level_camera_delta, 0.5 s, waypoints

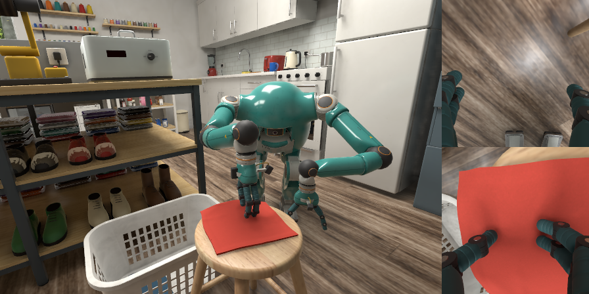R 62 379 616, -1 100 -3, 25 -2 -97, 49, tips 0 -31 145, 12 35 147, -12 34 147. L 313 566 783, 0 100 0, -98 0 21, 126, tips 0 75 145, 12 -74 147, -12 -74 147. Camera 847, -1 28 96, 100 4 0

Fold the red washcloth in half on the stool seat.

R490485522488500496492t500503501i500495500m500495500 L500500500
